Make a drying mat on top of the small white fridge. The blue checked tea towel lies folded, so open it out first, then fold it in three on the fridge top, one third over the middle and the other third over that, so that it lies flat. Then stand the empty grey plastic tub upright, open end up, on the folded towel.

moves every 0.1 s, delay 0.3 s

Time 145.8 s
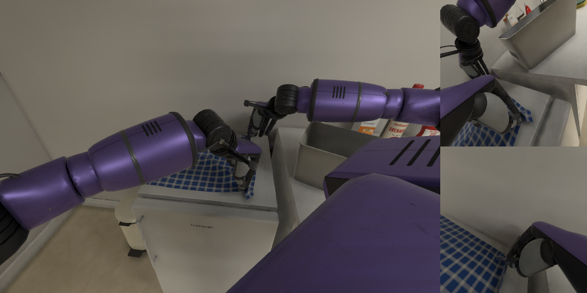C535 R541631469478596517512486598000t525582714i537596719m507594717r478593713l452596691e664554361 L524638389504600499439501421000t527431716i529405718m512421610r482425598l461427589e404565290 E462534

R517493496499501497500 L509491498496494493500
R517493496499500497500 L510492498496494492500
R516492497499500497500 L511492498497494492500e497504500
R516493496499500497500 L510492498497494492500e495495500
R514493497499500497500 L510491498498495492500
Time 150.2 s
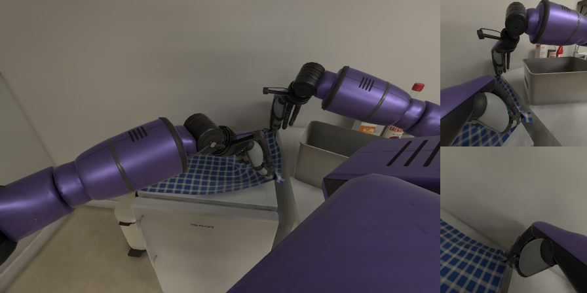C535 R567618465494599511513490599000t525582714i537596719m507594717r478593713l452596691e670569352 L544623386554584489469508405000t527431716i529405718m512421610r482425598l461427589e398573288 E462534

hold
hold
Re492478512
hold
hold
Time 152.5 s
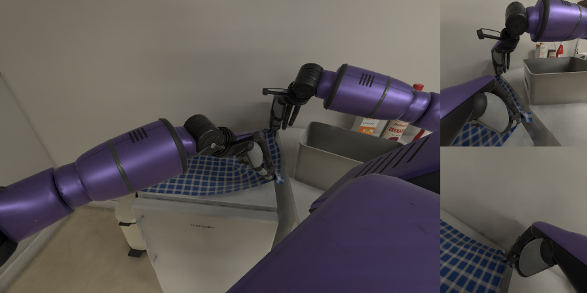C535 R567619465494599511513490599000t525582714i537596719m507594717r478593713l452596691e671561352 L544623386554584489469508405000t527430716i529405718m512421610r482425598l461427589e398574288 E462534

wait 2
R501496499 L501497498e499499499
R501490499e491489512 L501491498e499489499
R501482498e491484512 L500482498e499480499
R500474498e490480513 L500475498501500501500e500476499
R500475498e490477513 L500475498e501477499
R501478499e491473512 L500479499e502481498
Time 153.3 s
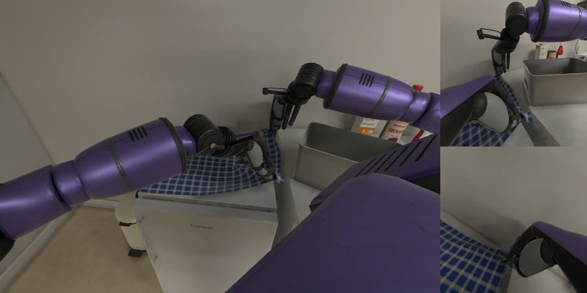C535 R566618465494599511513490599000t525582714i537596719m507594717r478593713l452596691e671563352 L544623386554583489469508405000t527430716i529405718m512421610r482425598l461427589e397570288 E462534

R502480500e492469511 L501480499e502482498
R501499499e493481511 L500499498e500505499
R501508497500500500500
hold
hold
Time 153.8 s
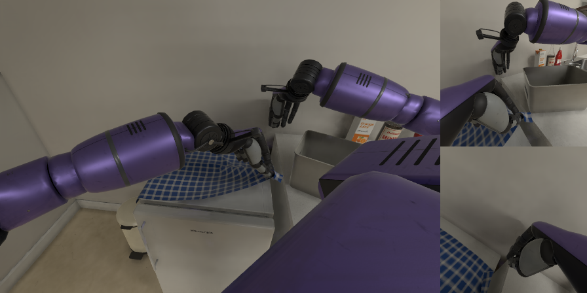C535 R565616467494599512513489599000t525583713i537595719m507595717r478593713l452596691e669566355 L543621388553584490468509406000t527430716i529405718m512421610r482425598l461427589e396567289 E462534

L501496496
hold
L501501500
hold
hold
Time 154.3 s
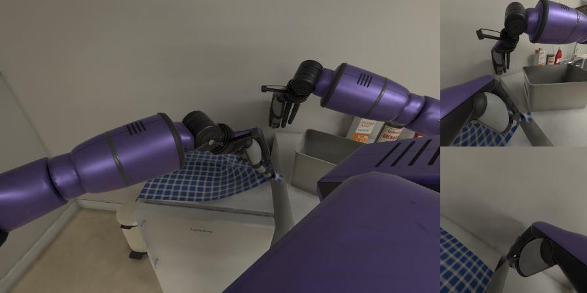C535 R566616466495599512513489599000t525583713i537595719m507595717r478593713l452596691e669566354 L543621387553584490469509405000t527430716i529405718m512421610r482425598l461427589e397567289 E462534

hold
hold
hold
hold
hold
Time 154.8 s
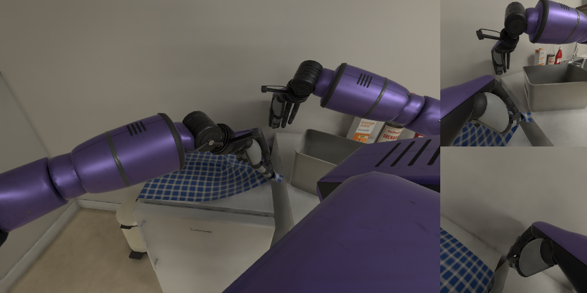C535 R566617466495599511513490599000t525583713i537595719m507595717r478593713l452596691e669566353 L543622387553584490469508405000t527430716i529405718m512421610r482425598l461427589e396567289 E462534

hold
hold
hold
hold
hold
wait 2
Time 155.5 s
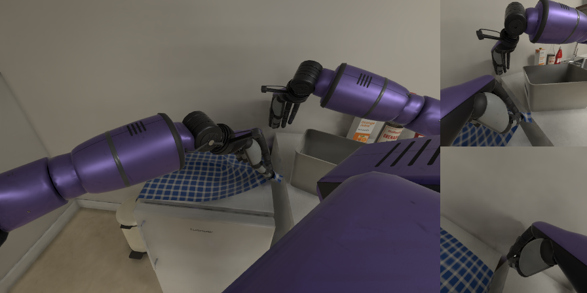C535 R566617466495599511513490599000t525583713i537595719m507595717r478593713l452596691e669566354 L543621387553584490469508405000t527430716i529405718m512421610r482425598l461427589e396567289 E462534

hold
hold
hold
hold
hold
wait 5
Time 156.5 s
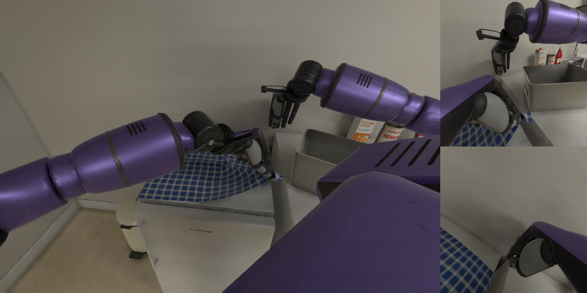C535 R566617466495599511513490599000t525583713i537595719m507595717r478593713l452596691e669566353 L543622387553584490469508405000t527430716i529405718m512421610r482425598l461427589e396567289 E462534

hold
hold
hold
hold
hold
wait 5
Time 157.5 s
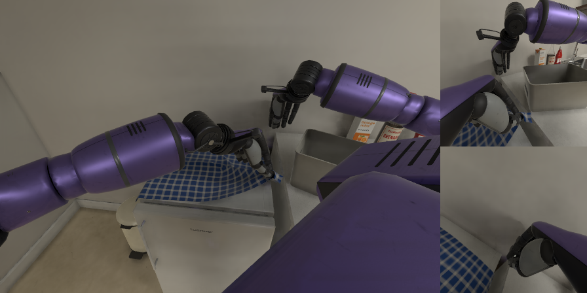C535 R566617466495599511513490599000t525583713i537595719m507595717r478593713l452596691e669566353 L543622387553584490469508405000t527430716i529405718m512421610r482425598l461427589e396567289 E462534

hold
hold
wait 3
L501500498
Re493479511 Le500506498
R500500499e493474510 Le501503498
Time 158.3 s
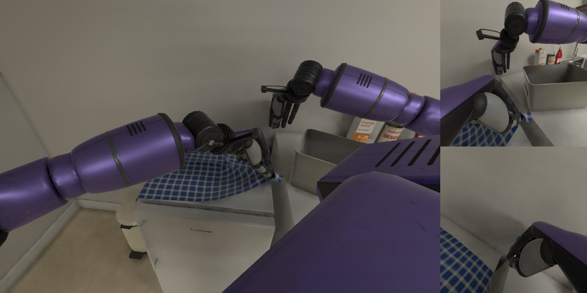C535 R566617466495599511513490599000t525583713i537595719m507595717r478593713l452596691e669566353 L543622387553584490469508405000t527430716i529405718m512421610r482425598l461427589e396567289 E462534

Re494469510 L500499499e501500497
Re494467510 Le501499497
Re494467510 Le502499497
Re493467510 Le502498496
Re493462510 Le502496496
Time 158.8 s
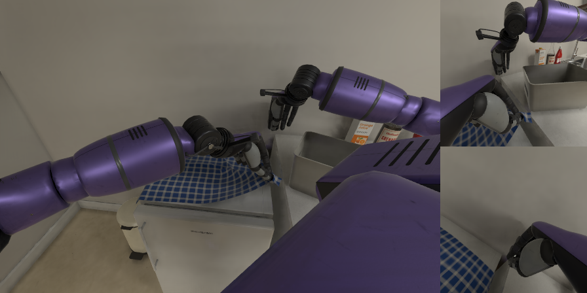C535 R565621467495599511513490599000t525583713i537595719m507595717r478593713l452596691e669567354 L543626388553584490468508405000t527430716i529405718m512421610r482425598l461427589e396570289 E462534

R502498498e493460511 Le502496496
Re493462511 Le503497496
Re492461513 Le503496496
Re491462513 L501499498e503497497
R501498497e491466514 Le502499497
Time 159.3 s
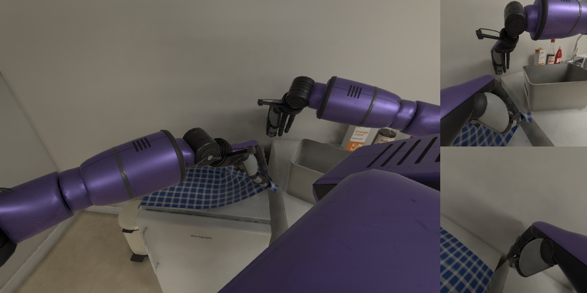C535 R564633468495599511513490599000t525583713i537595719m507595717r478593713l452596691e669566354 L542637389553584489468508406000t527430716i529405718m512421610r482425598l461427589e397576288 E462534

Re490471514 L501498498e501500498
R500497499e490475514 Le501502498
hold
R501497499
hold
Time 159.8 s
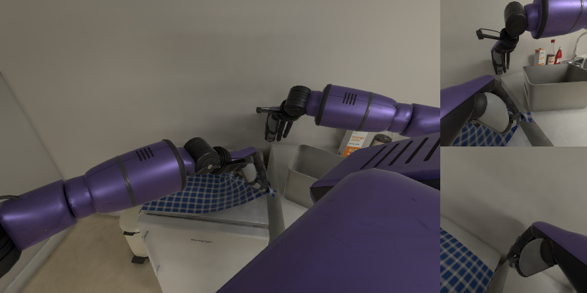C535 R564639468495599511513490599000t525583713i537595719m507595717r478593713l452596691e669566354 L541644389553584490468508405000t527430716i529405718m512421610r482425598l461427589e397579288 E462534

hold
hold
hold
hold
hold
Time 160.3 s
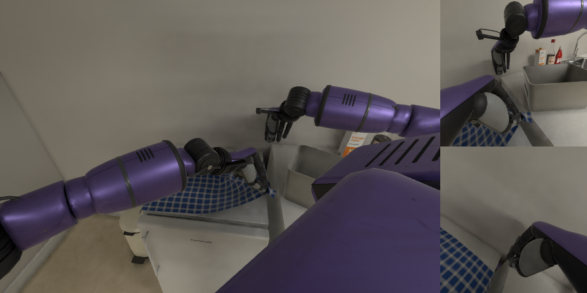C535 R564639468495599511513490599000t525583713i537595719m507595717r478593713l452596691e669566354 L541644389553584490469508405000t527430716i529405718m512421610r482425598l461427589e397579288 E462534

hold
hold
hold
hold
hold
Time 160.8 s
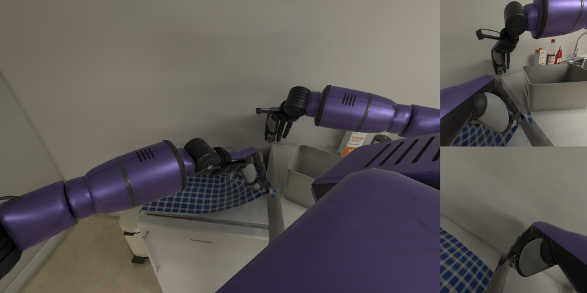C535 R564639468495599511513490599000t525583713i537595719m507595717r478593713l452596691e669566354 L541644389553584490469508405000t527430716i529405718m512421610r482425598l461427589e397579288 E462534

hold
hold
hold
hold
hold
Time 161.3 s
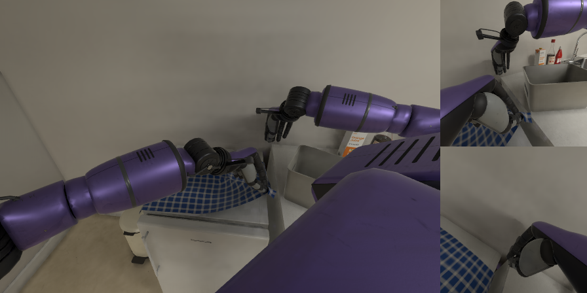C535 R564639468495599511513490599000t525583713i537595719m507595717r478593713l452596691e669566354 L541644389553584490469508405000t527430716i529405718m512421610r482425598l461427589e397579288 E462534

hold
hold
hold
hold
hold
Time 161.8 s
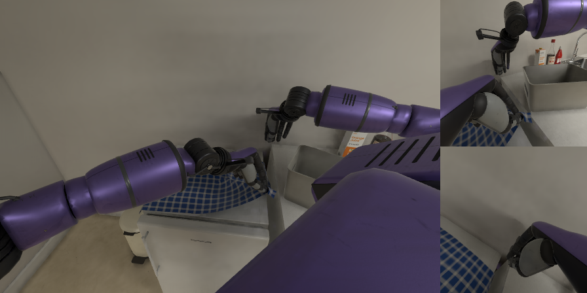C535 R564639468495599511513490599000t525583713i537595719m507595717r478593713l452596691e669566354 L541644389553584490469508405000t527430716i529405718m512421610r482425598l461427589e397579288 E462534

hold
hold
hold
hold
hold
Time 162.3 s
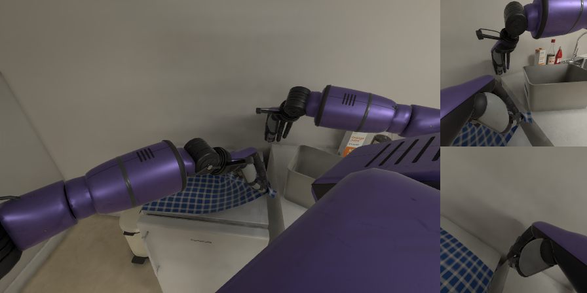C535 R564639468495599511513490599000t525583713i537595719m507595717r478593713l452596691e669566354 L541644389553584490469508405000t527430716i529405718m512421610r482425598l461427589e397579288 E462534

hold
hold
hold
hold
hold
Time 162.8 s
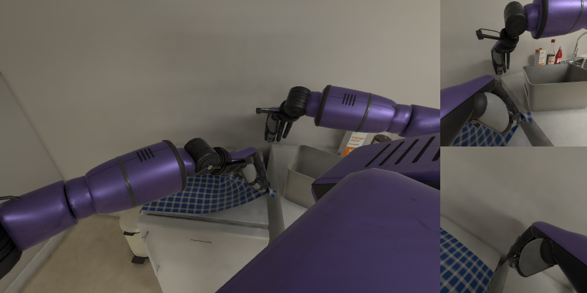C535 R564639468495599511513490599000t525583713i537595719m507595717r478593713l452596691e669566354 L541644389553584490469508405000t527430716i529405718m512421610r482425598l461427589e397579288 E462534

hold
hold
hold
hold
hold
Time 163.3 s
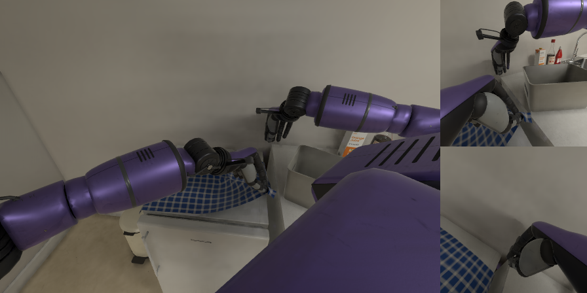C535 R564639468495599511513490599000t525583713i537595719m507595717r478593713l452596691e669566354 L541644389553584490469508405000t527430716i529405718m512421610r482425598l461427589e397579288 E462534

hold
hold
hold
hold
hold
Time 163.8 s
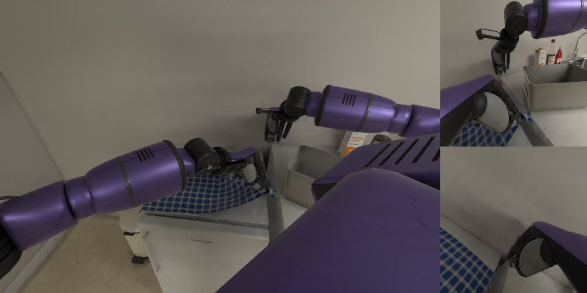C535 R564639468495599511513490599000t525583713i537595719m507595717r478593713l452596691e669566354 L541644389553584490469508405000t527430716i529405718m512421610r482425598l461427589e397579288 E462534

hold
R500501498 L501501499
R499504497499501500500 L501504499
R497507496 L501508499500500499500
R496509495499501499500 L501510499
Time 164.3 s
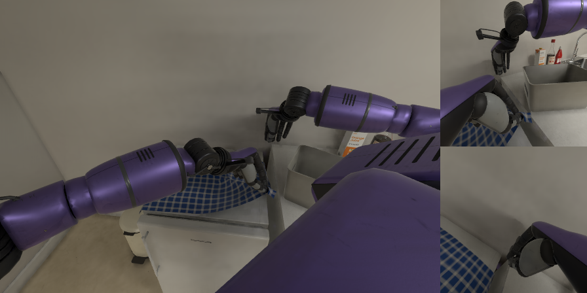C535 R564639468495599511513490599000t525583713i537595719m507595717r478593713l452596691e669566354 L541644390553584490469508405000t527430716i529405718m512421610r482425598l461427589e397579288 E462534

R496512494498501498500 L501513500500500498500
R495514494497502499500 L503514500
R494514494497502499500 L503516500500499498500
R495514494498502499500 L503515500500499498500
R495513493498502499500 L503515500
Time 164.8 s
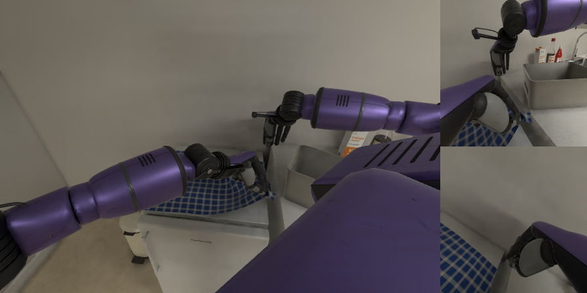C535 R561645466496600508516493599000t525583713i537595719m507595717r478593713l452596691e665560359 L542650390555583489468509406000t527430716i529405718m512421610r482425598l461427589e399584287 E462534

R495513493498501499500 L503515500500500499500
R495513494498501499500 L503515501500499499500
R496514494497501499500 L502515501500499498500
R496512494498501499500 L502513500
R497509495498501499500 L501511500500499499500
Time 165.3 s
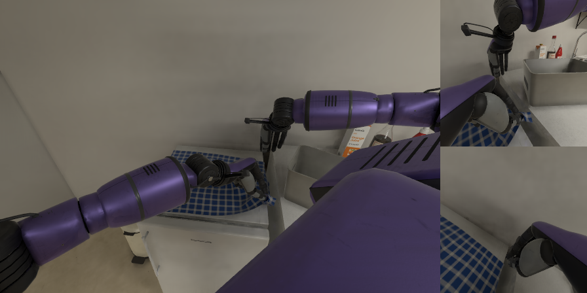C535 R558653463498600504519496598000t525583713i537595719m507595717r478593713l452596691e661553364 L544658391557581488468508406000t527430716i529405718m512421610r482425598l461427589e401590286 E462534

R499507495 L501508499
R500504497499501500500 L501506499
R501502497 L501502498501500500500
hold
hold
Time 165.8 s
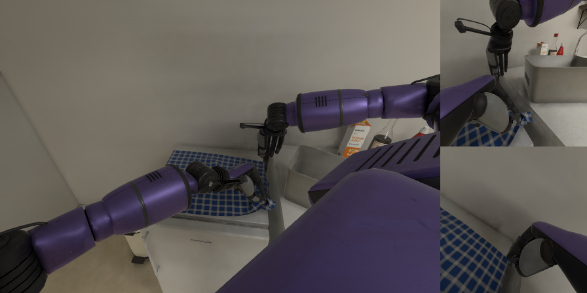C535 R556660461500600500521500598000t525583713i537595719m507595717r478593713l452596691e654546370 L544665392559580488469508405000t527430716i529405718m512421610r482425598l461427589e404595285 E462534

hold
hold
hold
R502498499
R503498499
hold
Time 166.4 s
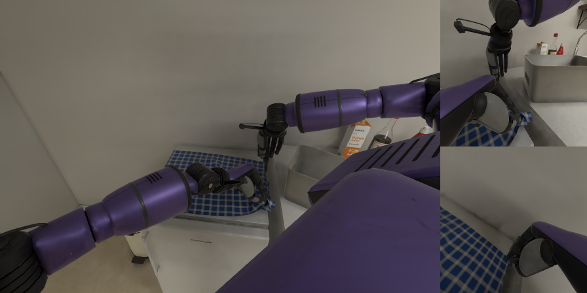C535 R555660461500600500521500598000t525583713i537595719m507595717r478593713l452596691e654545370 L544665392559580488469509405000t527430716i529405718m512421610r482425598l461427589e403596285 E462534

hold
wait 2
Rt504517493i498488495
Rt503501500i499506502m501493496r501497498
Rt501469508i498536507m502479467r504480480l506490493
Rt500425508i498568504m503478437r506468444l515470468
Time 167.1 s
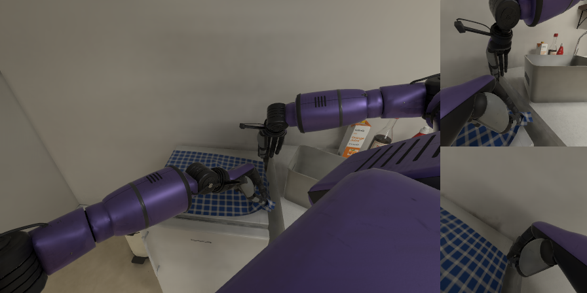C535 R556660461500600500521500598000t525583713i537595719m507595717r478593713l452596691e654546370 L544665392559580488469509405000t527430716i529405718m512421610r482425598l461427589e403596285 E462534

Rt497420504i493561499m502491431r503482422l513470437
Rt502448497i492536494m502504453r500502441l504488431
Rt502471495i494521494r499510469l499503459
R502499499t501482496i497516495r499504489l499503485
Rr500501494l500500496
